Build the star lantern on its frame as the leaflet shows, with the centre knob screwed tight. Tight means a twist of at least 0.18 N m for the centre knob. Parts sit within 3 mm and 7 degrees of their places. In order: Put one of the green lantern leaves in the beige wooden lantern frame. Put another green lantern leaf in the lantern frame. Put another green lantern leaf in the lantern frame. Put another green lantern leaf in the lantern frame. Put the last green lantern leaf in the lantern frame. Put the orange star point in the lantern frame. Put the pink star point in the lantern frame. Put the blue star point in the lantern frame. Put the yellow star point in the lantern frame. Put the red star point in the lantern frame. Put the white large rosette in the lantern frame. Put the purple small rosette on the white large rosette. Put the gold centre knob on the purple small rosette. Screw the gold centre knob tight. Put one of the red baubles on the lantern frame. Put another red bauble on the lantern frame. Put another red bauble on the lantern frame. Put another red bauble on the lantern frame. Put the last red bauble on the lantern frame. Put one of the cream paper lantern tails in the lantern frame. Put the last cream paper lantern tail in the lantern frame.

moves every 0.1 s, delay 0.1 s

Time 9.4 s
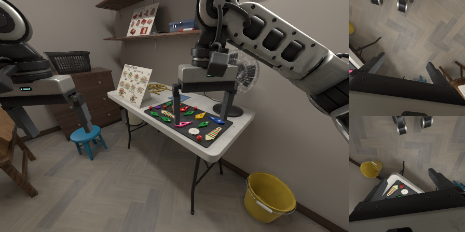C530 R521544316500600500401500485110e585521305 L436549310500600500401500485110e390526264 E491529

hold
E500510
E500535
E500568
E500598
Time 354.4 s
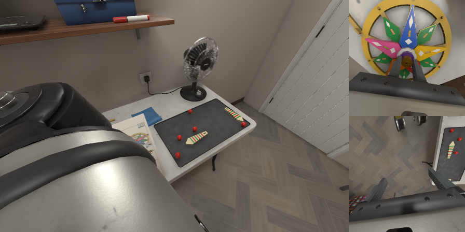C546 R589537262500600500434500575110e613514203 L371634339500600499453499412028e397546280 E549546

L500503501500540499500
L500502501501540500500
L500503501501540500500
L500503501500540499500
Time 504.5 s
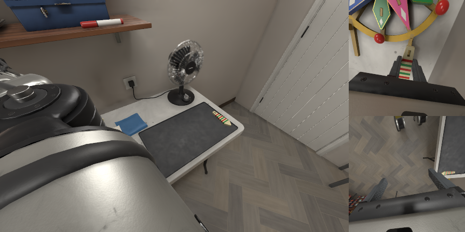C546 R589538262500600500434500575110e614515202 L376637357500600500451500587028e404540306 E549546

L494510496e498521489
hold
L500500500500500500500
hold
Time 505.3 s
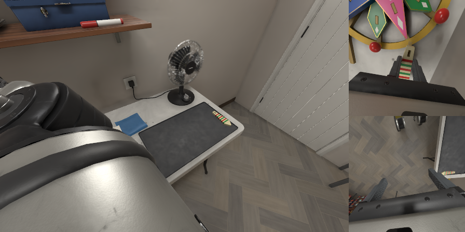C546 R589538262500600500434500575110e614515203 L375641356500600500451500587028e404547303 E549546

L499505499
L500503499
hold
hold
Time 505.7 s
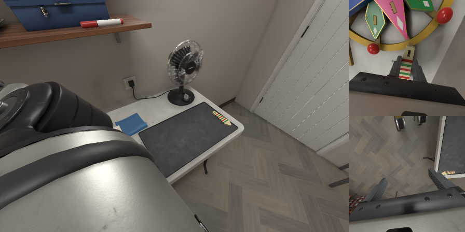C546 R589538262500600500434500575110e614515203 L375643356500600500451500587028e404549302 E549546

hold
L499501500
hold
L499502500
L499504501
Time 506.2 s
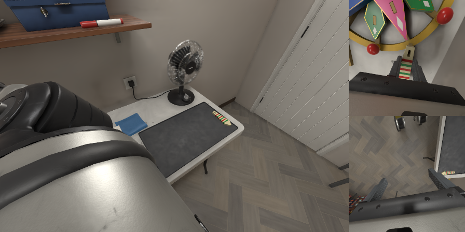C546 R589538262500600500434500575110e614515203 L374643356500600500451500587028e404550302 E549546

L500505501
L500505500
L500505499
L500505499
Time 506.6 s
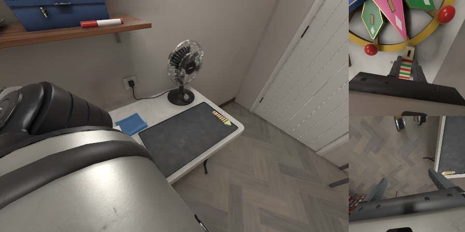C546 R589538262500600500434500575110e614515203 L374646356500600500451500587028e405553302 E549546

L500504499
L500505499
L500504499
L500500500
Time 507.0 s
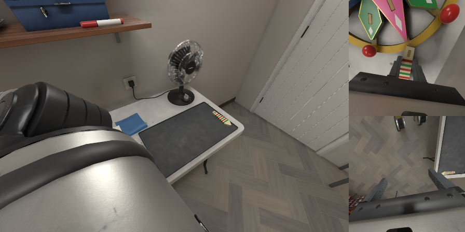C546 R589538262500600500434500575110e614515203 L374647356500600500451500587028e405556302 E549546

hold
hold
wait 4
L500501500
L500502500e501505498
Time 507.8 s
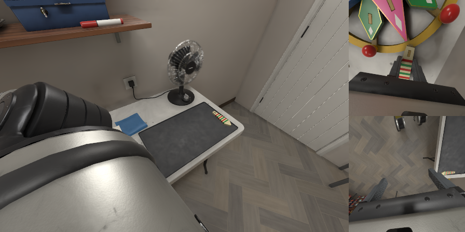C546 R589538262500600500434500575110e614515203 L374647356500600500451500587028e406555302 E549546

L500503500e502507498
Le502506499
L500504500
L500505500
